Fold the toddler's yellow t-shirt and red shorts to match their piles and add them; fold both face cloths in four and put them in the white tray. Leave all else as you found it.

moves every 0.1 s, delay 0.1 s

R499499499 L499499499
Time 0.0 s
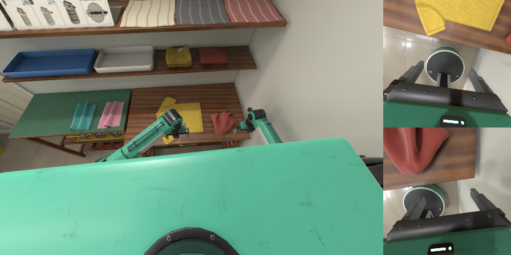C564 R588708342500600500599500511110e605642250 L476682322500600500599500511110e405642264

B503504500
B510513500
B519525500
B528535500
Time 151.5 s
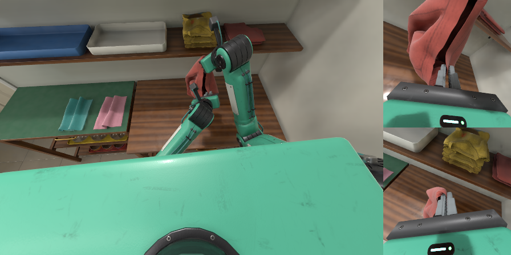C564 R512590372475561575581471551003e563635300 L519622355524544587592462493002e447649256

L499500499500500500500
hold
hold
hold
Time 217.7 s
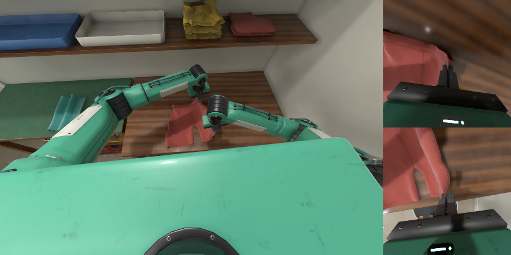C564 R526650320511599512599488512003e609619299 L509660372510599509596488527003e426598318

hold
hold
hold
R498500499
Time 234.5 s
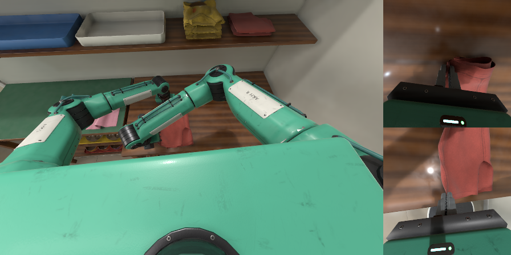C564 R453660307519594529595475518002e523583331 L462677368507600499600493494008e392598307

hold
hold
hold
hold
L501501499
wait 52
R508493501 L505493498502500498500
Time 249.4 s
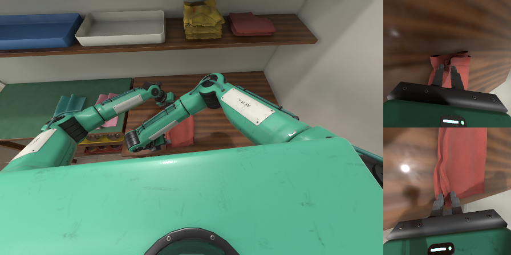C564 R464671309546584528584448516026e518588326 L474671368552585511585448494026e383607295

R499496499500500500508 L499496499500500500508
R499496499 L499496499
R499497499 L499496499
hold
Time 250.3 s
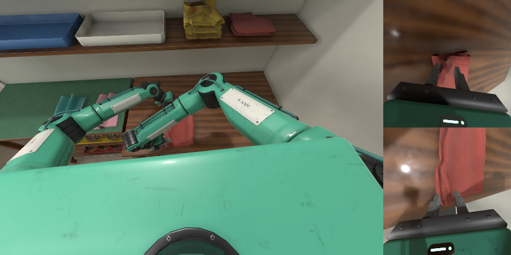C564 R463670309546584528584448517034e517588326 L473670368552584511585448494034e382606295

R502491499498497503505 L498491498500505501505
R503484499497495505504 L494484498500509502504
R503481500496494506500e516484513 L492481498500511503500
R504483500496494506500 L493484496499511503500
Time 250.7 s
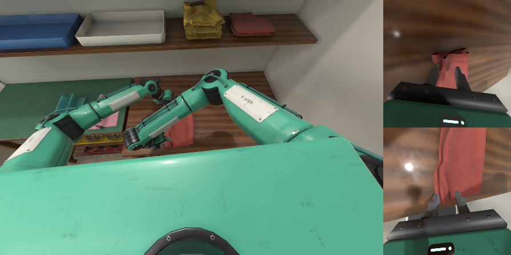C564 R464664309538588527586455525038e521584330 L470664368551586504585451483038e381603296

R504486500496493506500 L493487496499512503500
R506490501496493506504 L494491496500512504505e501489508
R508494503496490505500 L494494494503514504500e499490506
R511496505496487504503 L492496492506516504503
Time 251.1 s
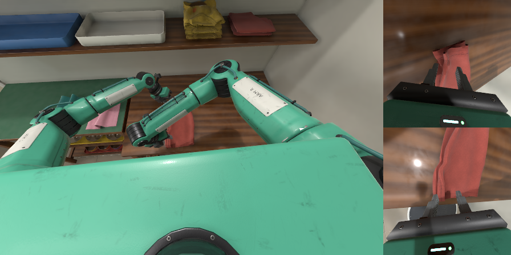C564 R466660309529592526586463536042e529580334 L467661366547588497584455469043e380599299

R515497506497485503500 L489497490507517503500
R520497507497485502500 L488497489507517503503
R523497510497485502500 L488497488507517504500
R525497512496485502505 L490498486508517504503
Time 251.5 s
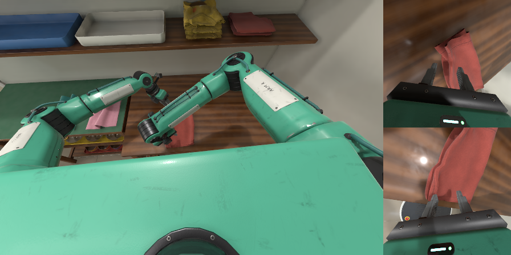C564 R474659313519594527576468556045e541575338 L462660362542591496574463444049e377596297

R526497514496485503500e536485508 L491498485508517504500
R526498513497485503500e537484507 L491498484507517504503
R525499513497485502500e536486505 L494498484507517503500
R522499511496485502505e535488503 L497499484507517503500
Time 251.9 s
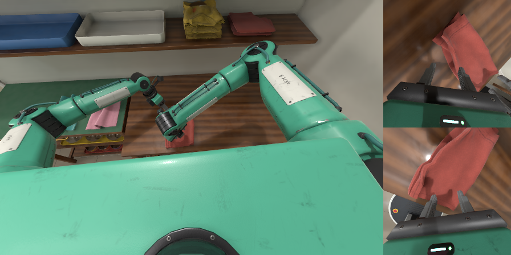C564 R484659319510596525563474574050e556569341 L458660356536593496559474424055e372594294

R519499511497484502500e532487502 L500499485506516504500
R516499510497485503500 L502500486505514504504
R513500510496486503500 L504500485504513504500
R510501509495486503504 L505500485504513504500
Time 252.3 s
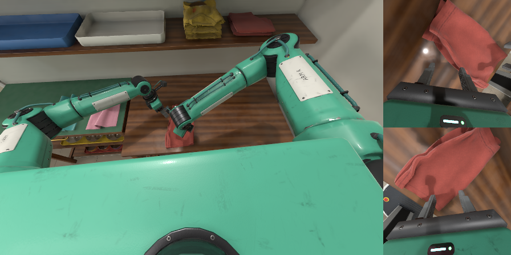C564 R490659324501598521545481587055e568565341 L458660350530595497542484411059e370593294

R509501509495486504500 L507500484504513503500
R508501509496487504500 L508501484504513503503
R508502510496487504500 L509501484504513504500
R507502509495487504504 L510501484504513504500
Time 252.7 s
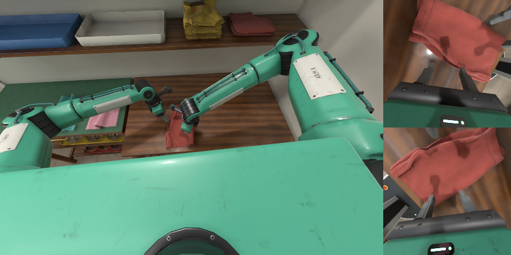C564 R494660329491599512525490596063e578562340 L462661342524597497522492403062e371593294

R506503509495487504500 L511501484504513503500e506498507
R505504509496487504503e511494498 L513501484504513503504
R503504509496486504500e509496498 L515501483504513504500
R501503508496487504500e507499498 L516502483504512504500
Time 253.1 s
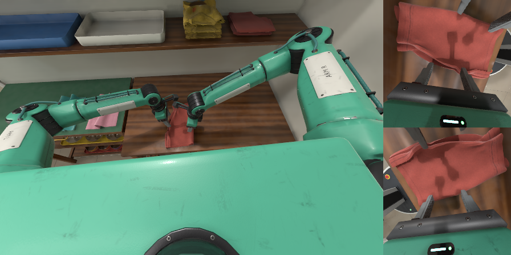C564 R496662333484599503506498600066e584560339 L468661336518598499503499400066e374592297

R501502505497492502500 L511500490502508502500
hold
R500499499500500500500 L500499499
hold
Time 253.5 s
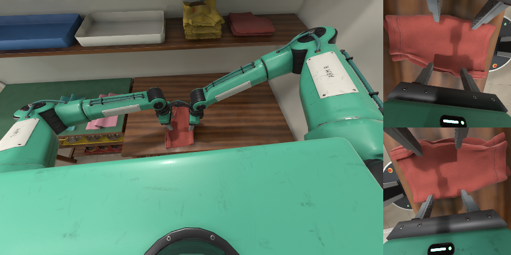C564 R496662334482598500501500600066e585560339 L469662334517599499499499400066e376593299

R500499499
L500499499
hold
L499499499
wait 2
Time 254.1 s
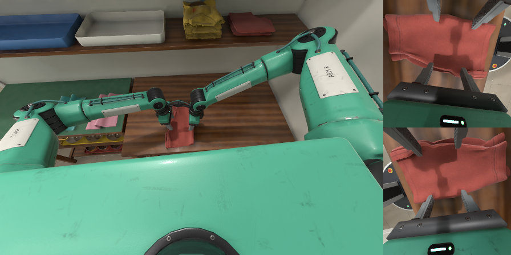C564 R496662334482598501501500600066e585560339 L469662334517599499499499400066e375593298

hold
R500507498 L501508498
R499515498 L502516498
R499518498 L502518498
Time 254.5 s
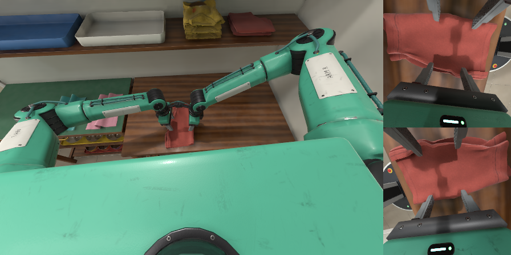C564 R495666333482598500501500600066e584562339 L470666334517599499499499400066e376594298

R499517498 L501516498
R499515498 L500515497
R499513498 L500513497
R500511499 L501512498
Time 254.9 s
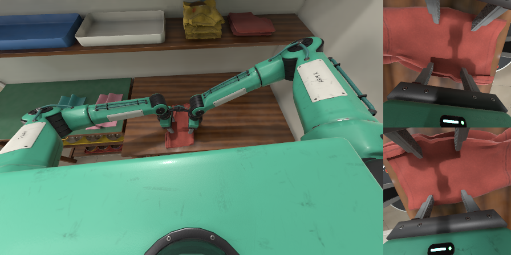C564 R495672333482598501501500600066e582568339 L469672333517599499499499400066e377598297

R500511499 L501511499
R500509499e496505500 L501509499
R500506499e495501501 L501506499
Re498502500 L500503499
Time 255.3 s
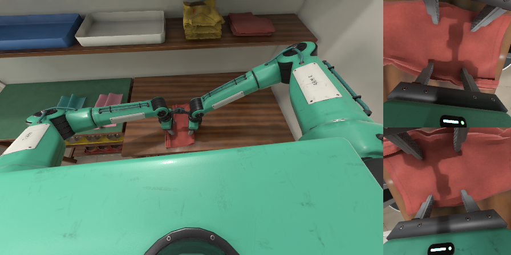C564 R495676333482598501501500600066e581570339 L470676333517599499499500400066e378599297

L500502499
hold
hold
R500502499500500500493 L500502499500500500493
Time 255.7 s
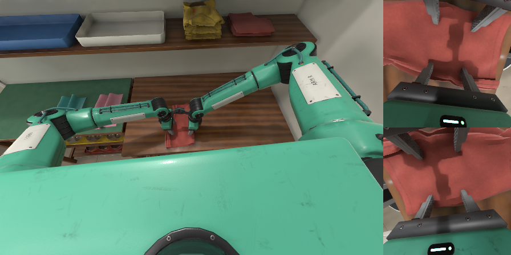C564 R495676333482598501501500600066e581570339 L470676333517599499499500400066e378600297

hold
R501502499
hold
R501502499500500500493 L500502499500500500493
hold
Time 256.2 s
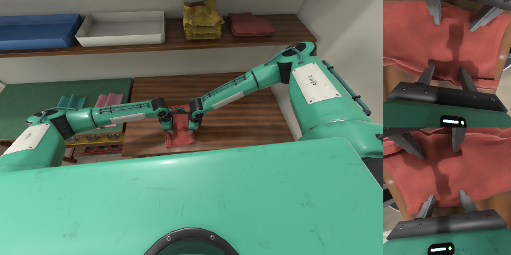C564 R495676333483598501501500600053e581570339 L470676333517599500499500400052e378600297

R501502499500500500493 L500502499500500500493
hold
R501502499500500500493 L500502499500500500494
hold
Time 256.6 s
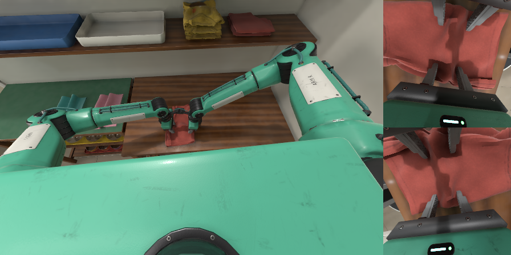C564 R495676333482598500501500600039e581570339 L470676333517599500499500400040e378600297

R501502499500500500493 L500502499500500500493
hold
R501503499500500500494 L500502499500500500493
hold
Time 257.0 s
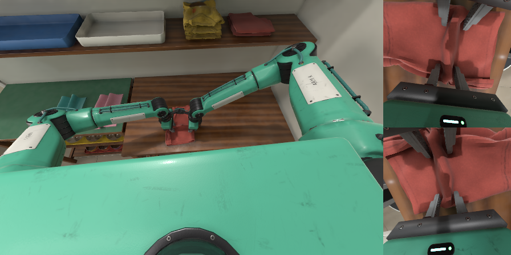C564 R495676333482598500501500600027e581570339 L470676334517599500499500400027e378600297

R501503499500500500492 L500502499500500500493
hold
R501503499500500500493 L500503499500500500493
hold
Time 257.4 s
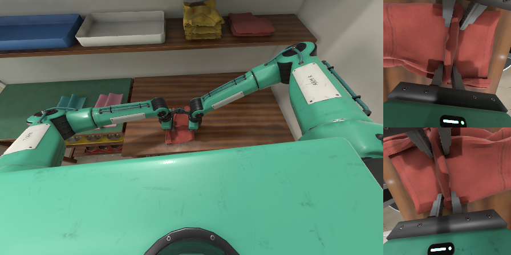C564 R495676334482598501501500600014e581570339 L470676334517599500499500400014e378600297

R501503498500500500494 L500503499500500500494
hold
R501504498500500500495 L500503499499500500495
R501504498500500500495 L500503499499500500495
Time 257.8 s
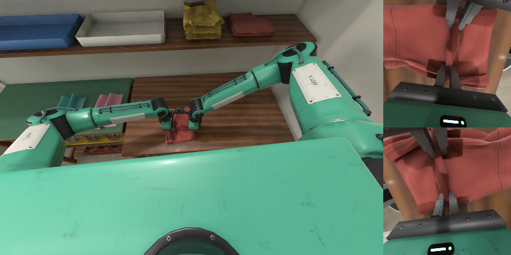C564 R495676333482598501501499600007e581570339 L470676334517598500499500400008e378600297

hold
R501504499
hold
hold
L499503498500500501500
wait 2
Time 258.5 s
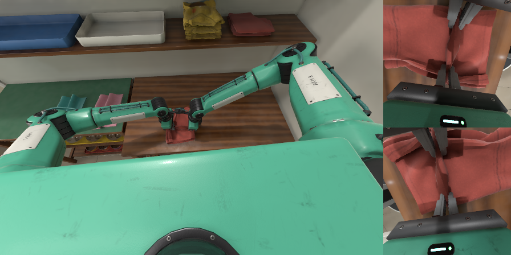C564 R494676333482598501501499600007e581570339 L470676334517599500499500400008e378599297

L500503499500500500500
R501502499 L500502499
R501496499 L500496499
R501489500 L500489499
R501483499 L500483499
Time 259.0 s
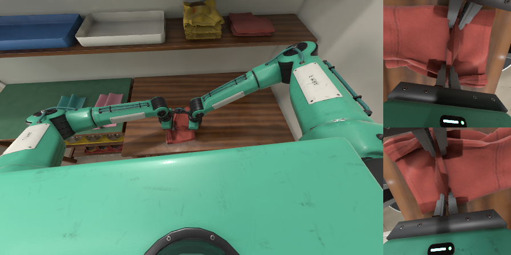C564 R495673333482598501501499600007e582569338 L470673333517599500499500400007e378599297

R501481498 L500481498
R501482498e500485502 L500481498
R501482499e500487501 L499482499
R500482499 L499481500
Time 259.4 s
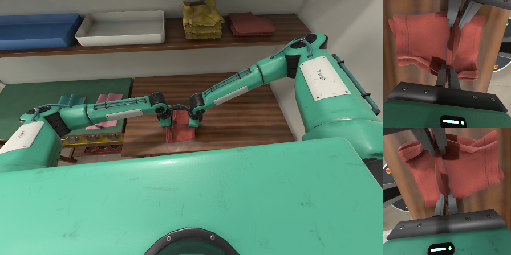C564 R495666333482598501501499600007e583563339 L470666333517599500499500400007e376596297

R500483499 L500482501
R501490499 L501489499
hold
R500499499
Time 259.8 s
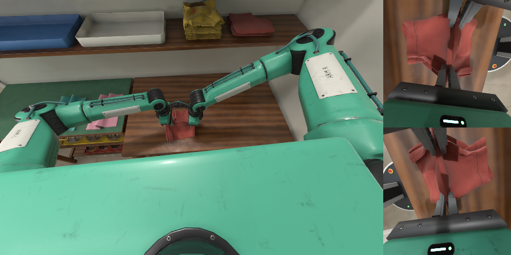C564 R495662333482598501501499600007e584561339 L470662333517599500499500400007e376594298

R500499499
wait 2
R500483500503499500500 L500484499503499500500
R499467501506499500500 L501468500506499500500
R499459501507499500500e502472500 L501460500507499500500e496491502
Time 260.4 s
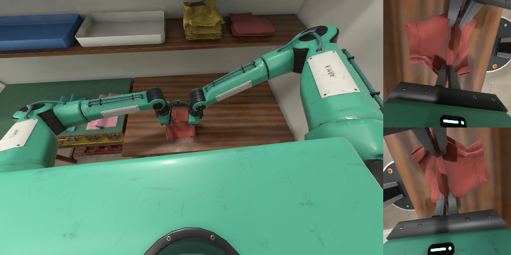C564 R495656333482598505501495600007e585557339 L470656333517598504500504400007e374591298

R500462500507498499500e502472499 L502461498507499500500e495481506
R501463501507498499500e503474498 L501463499507499500500e495479506
R501463502507499500500e504475497 L500463500507498500500e496481504
R501465502507499500500e505476497 L500467500507498500500
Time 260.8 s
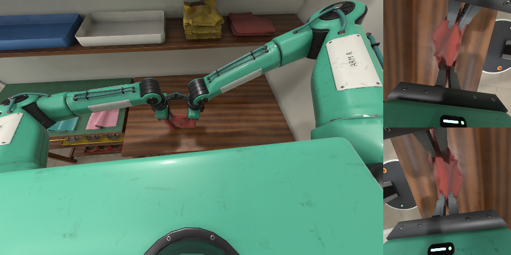C564 R495639334482597514498485599007e587544338 L470639333517598514502514401007e372583300

R500467502507498500500e502478496 L500467501507499500500
R500469502507498500500e502480496 L500469501507499501500
R500471503507499500500e503481496 L500471501508499501500
R500472504510499500500 L501471502510499500500
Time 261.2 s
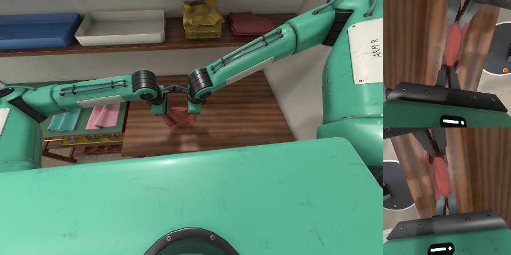C564 R495626336482595524496475597007e588535336 L470626334516595525504525403007e371577301

R501474504512499501500 L501473502511499500500
R502474506513499501500 L502473504513499501500
R504475508513500501500 L504474506513500501500
R505475510513500500500 L506475510513500501500
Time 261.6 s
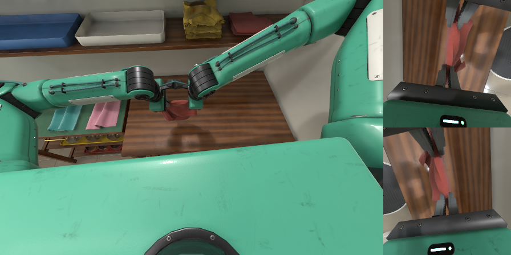C564 R495615339480589540496458591007e589529335 L471615336515590542504541409007e371573303

R506476513513499500500 L507476512513499501500
R507477514513499501500e507485493 L507477513513499501500
R508477514513500501500e508488494 L508476514513500501500
R508477515513500500500e509492495 L508477515513499501500
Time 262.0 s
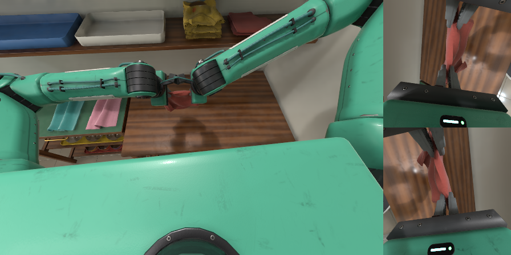C564 R498605345479580556496442581007e592523332 L473605342513581557504557418007e374570306

R508478517513500500500e509492494 L509478516513499500500
R509479519513499501500 L508479518513500500500
R510481519513499501500 L508479520513500501500
R510482520513500501500 L509480521514499501500
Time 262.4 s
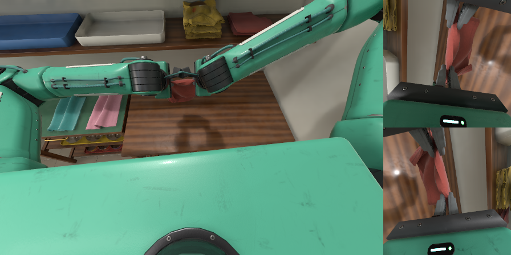C564 R502596354477566571496426567007e597520329 L477595352512567573504573432007e378567310

R510483521513500500500 L510482521514499501500
R511484522513500500500 L510484521513500501500
R511486521513499501500 L510486521512500501500e510495507
R508492513 L506491513508500500500
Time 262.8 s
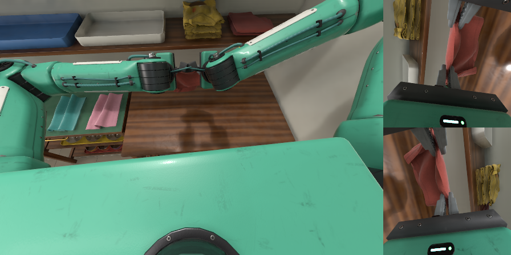C564 R507590363476553582496416553007e602521327 L482590361511554584504584446007e383565313

R503497503503500500500
L499498499
R499499498
hold
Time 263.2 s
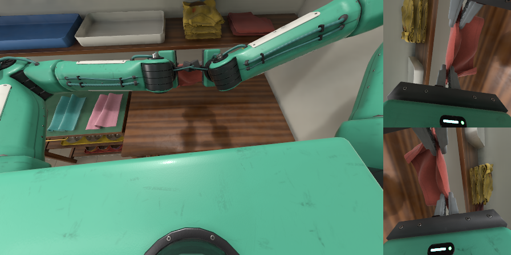C564 R507590363476552582496415553007e603522326 L482589361511553584504585447007e383565313

hold
hold
hold
hold
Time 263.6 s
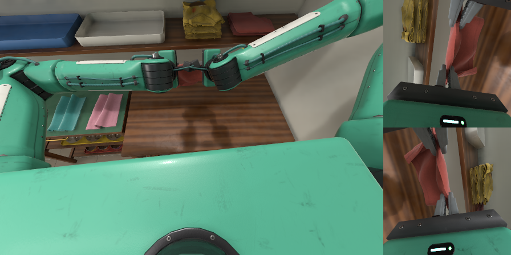C564 R507590363476552582496415553007e603522326 L482589361511553584504585447007e383565313

hold
hold
hold
hold
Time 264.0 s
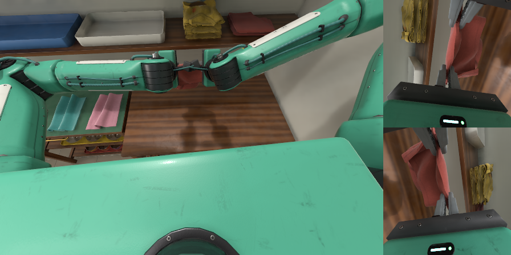C564 R507590363476552582496415553007e603522326 L482589361511553584504585447007e383565313

hold
hold
Re501505501
Re508521503
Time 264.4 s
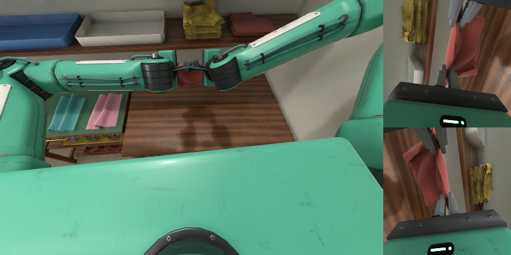C564 R507590363476552582496415553007e604522327 L482589361511553584504585447007e383565313

R500499499e514537504
Re515546504
Re514546502
Re510544501
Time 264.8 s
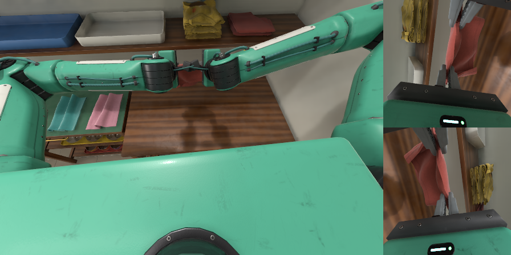C564 R507590363476552582496415553007e609539328 L482589361511553584504585447007e383564313

Re507543500
Re506544499 Le501500500
Re504546497
Re503545496
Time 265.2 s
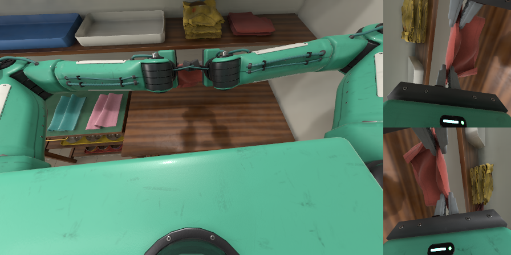C564 R507590363476552582496415553007e612558327 L482589361511553584504585447007e383565313

Re499542496
Re497543495
R499498499e495543494
Re493543492
